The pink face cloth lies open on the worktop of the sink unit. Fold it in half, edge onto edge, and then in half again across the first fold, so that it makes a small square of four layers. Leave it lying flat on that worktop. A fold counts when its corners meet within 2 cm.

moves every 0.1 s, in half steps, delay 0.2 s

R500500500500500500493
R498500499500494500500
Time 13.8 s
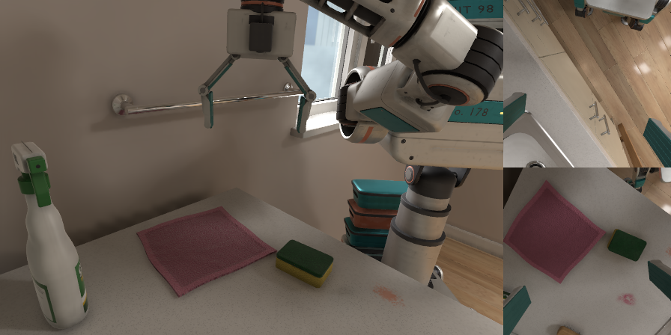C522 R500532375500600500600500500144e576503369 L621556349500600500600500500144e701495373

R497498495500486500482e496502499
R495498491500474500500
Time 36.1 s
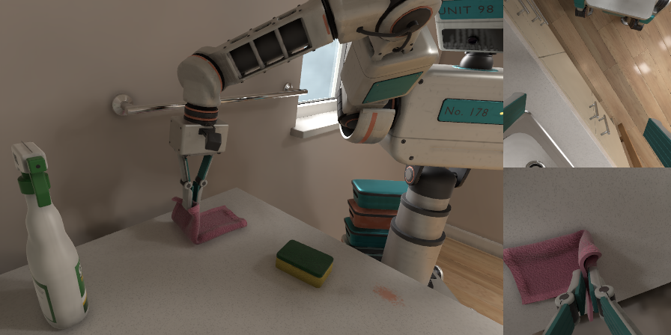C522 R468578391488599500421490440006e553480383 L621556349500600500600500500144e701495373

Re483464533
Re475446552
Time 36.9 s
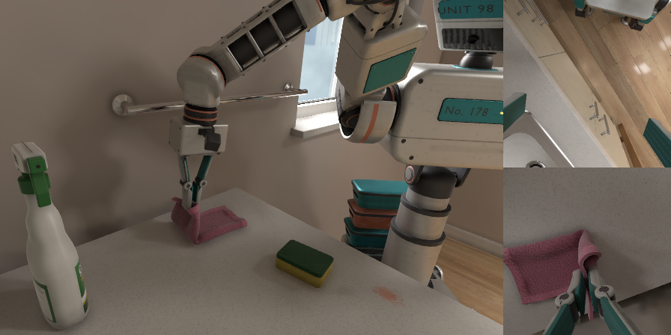C522 R468578392488599500421490440006e547468396 L621556349500600500600500500144e701495373

R517484511e494464552
R535474526502498501500e522464542
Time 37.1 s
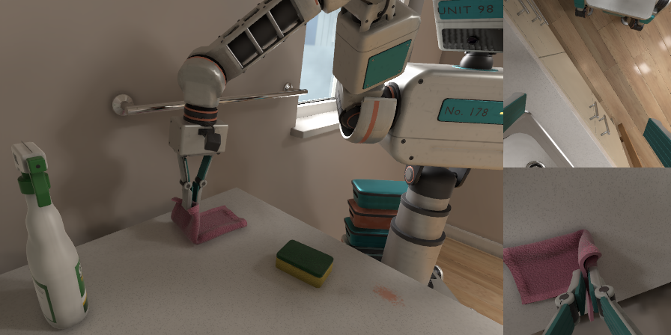C522 R468578392488599500421490440006e544464402 L621556349500600500600500500144e701495373

R554478542503496500500e542466534
R566494552503496500500
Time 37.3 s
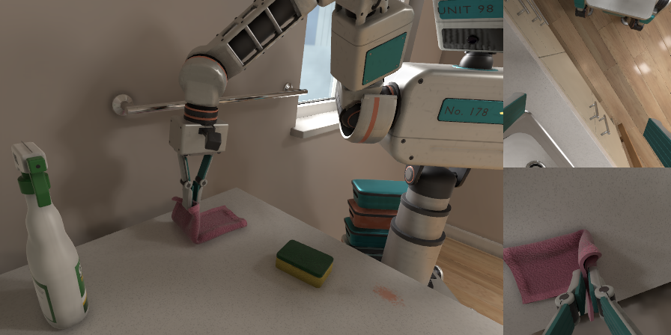C522 R469578392488599500421490440006e542461407 L621556349500600500600500500144e701495373

R568518556504496498500
R565536553
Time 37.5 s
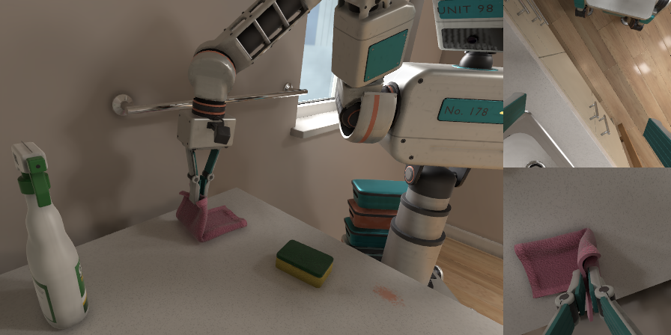C522 R475575396488599500422490439006e548456411 L621556349500600500600500500144e701495373

R558554546504496498500e506498502
R549566538e488506495
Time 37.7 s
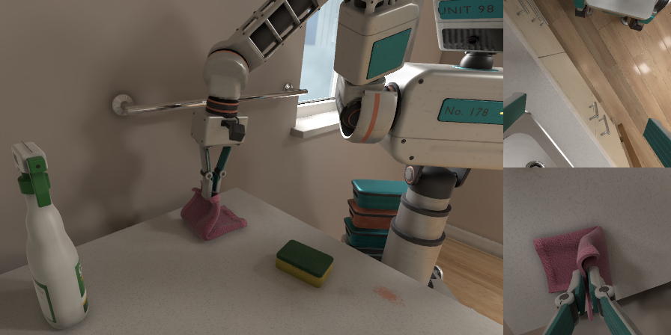C522 R479576400488599501422491438006e549455413 L621556349500600500600500500144e701495373

R535562526e476510491
R520548517501498498500e474510494
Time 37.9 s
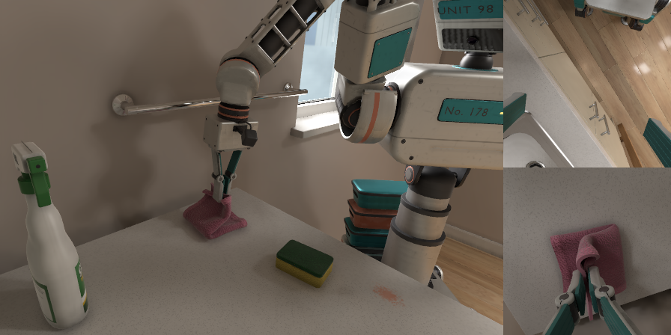C522 R484580404488599501423492437006e550455414 L621556349500600500600500500144e701495373

R509526508
hold
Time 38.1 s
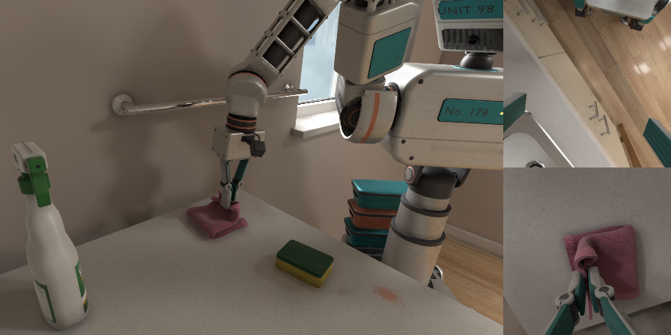C522 R488586407489599502423493437006e548456413 L621556349500600500600500500144e701495373

hold
hold
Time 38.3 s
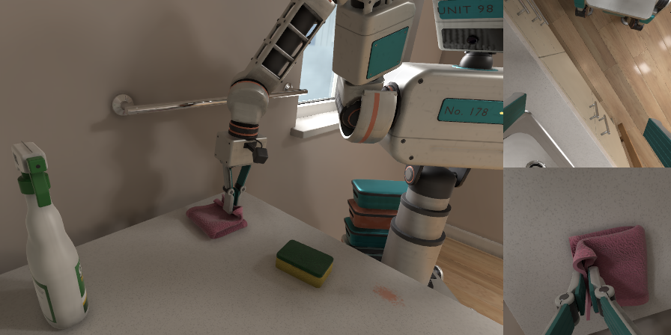C522 R489589408489599502423493436006e546456412 L621556349500600500600500500144e701495373

hold
R500500500500500500510
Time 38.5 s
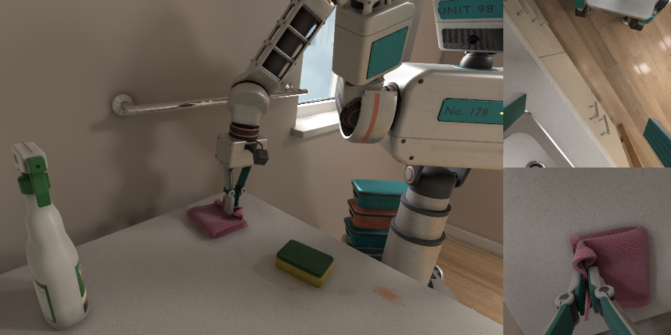C522 R489589408489599502423493436006e546456412 L621556349500600500600500500144e701495373

hold
hold
hold
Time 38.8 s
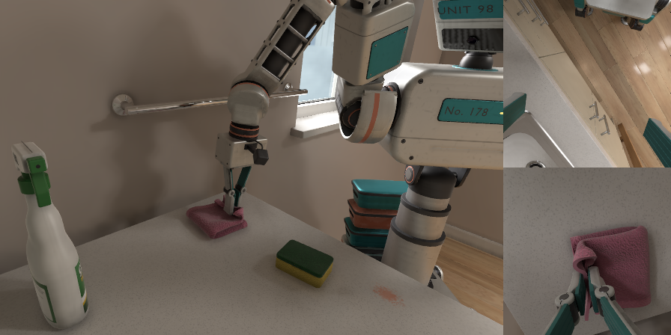C522 R489589408489599502423493436008e546456412 L621556349500600500600500500144e701495373

hold
Re490496515
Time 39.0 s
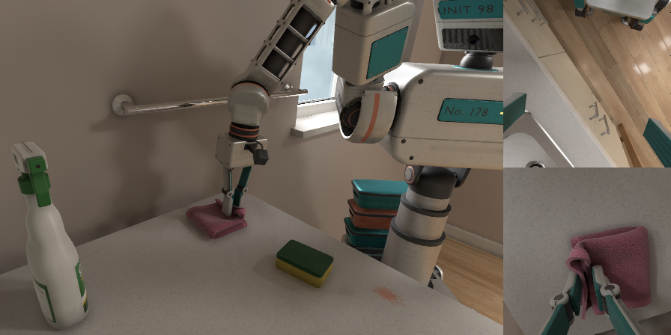C522 R489589408489599502423493436016e546456412 L621556349500600500600500500144e701495373

Re484492523
R503496503500500500520
R509482508
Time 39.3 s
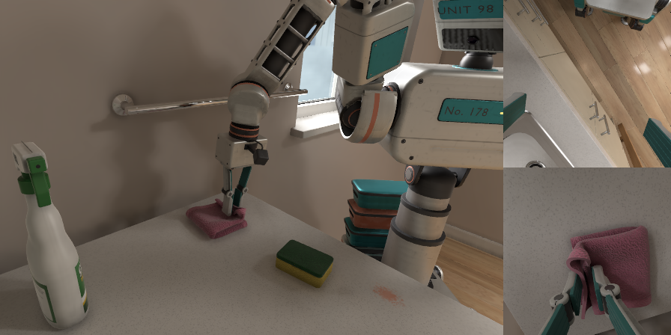C522 R489589408489599503423493436016e545456414 L621556349500600500600500500144e701495373

R513464513
R508444512
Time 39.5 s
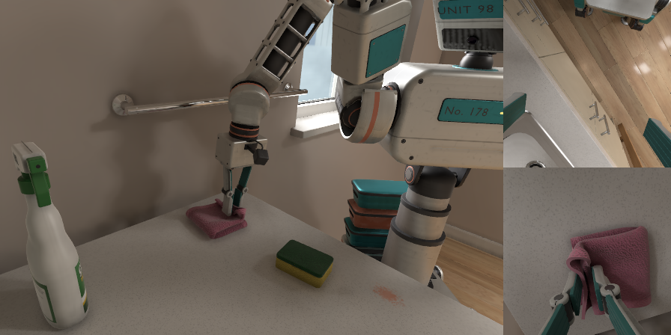C522 R490589408489599502423493436025e545455416 L621556349500600500600500500144e701495373

R502440510502500501500e545478527
R498460506e522484526
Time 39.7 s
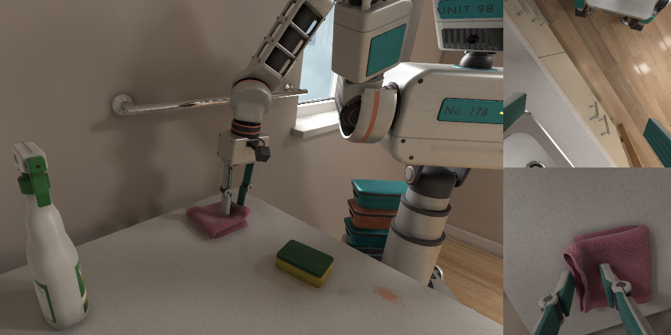C522 R491587409489599503423493436036e547454417 L621556349500600500600500500144e701495373

Re500490528
R496490505503500500514e491494524
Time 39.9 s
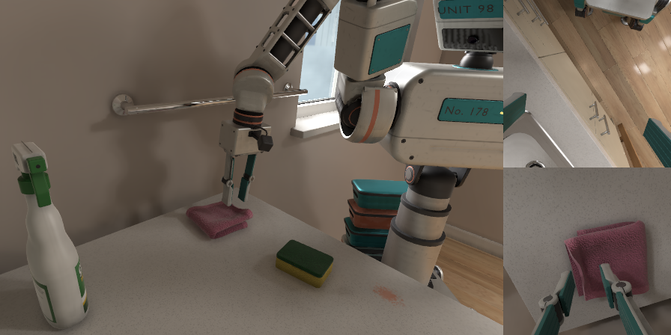C522 R491581410489599502423493436036e551452419 L621556349500600500600500500144e701495373

R485470521510504500500e508494512
R473446540517506501524e518492512
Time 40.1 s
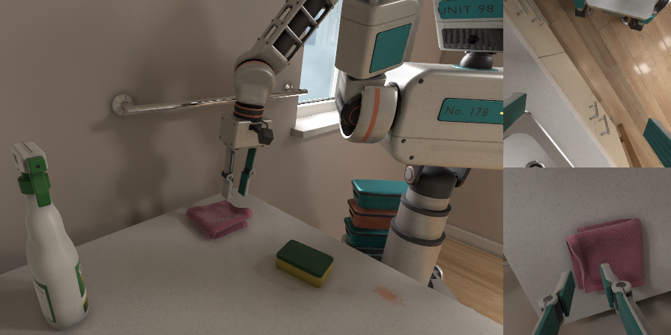C522 R491579410489599503423493436036e552450423 L621556349500600500600500500144e701495373

R464444550519508502500e513492513
R465458549516506503500
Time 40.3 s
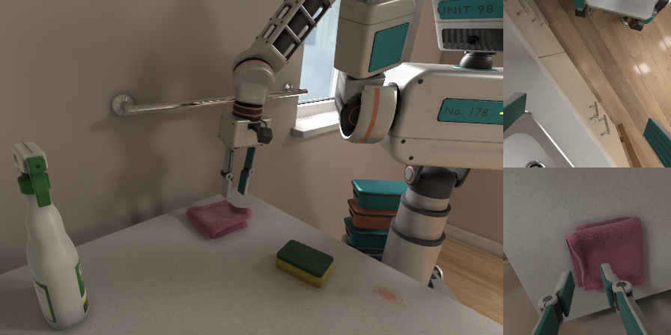C522 R489576412489599506423495437054e553449424 L621556349500600500600500500144e701495373

R475480534
hold
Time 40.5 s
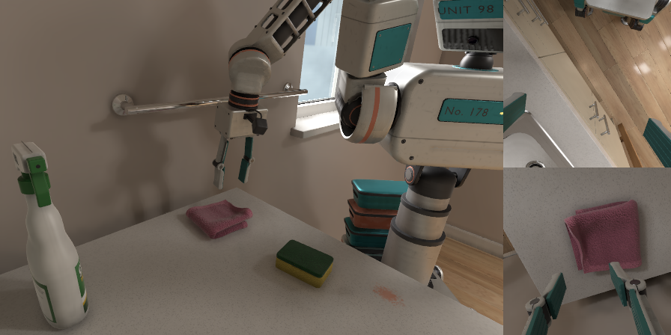C522 R487572415488599511422497438060e554449425 L621556349500600500600500500144e701495373

hold
hold
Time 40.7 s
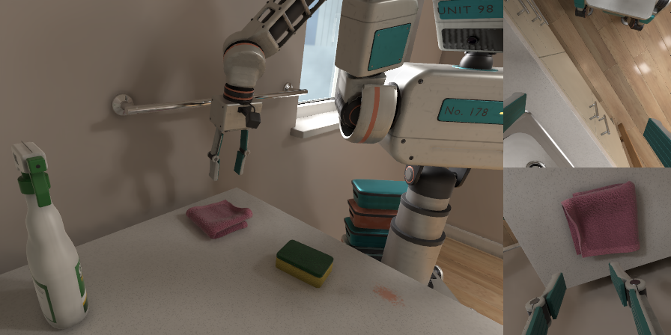C522 R484570420488598514421499439060e553449425 L621556349500600500600500500144e701495373

hold
R495482475500500500527e502500501
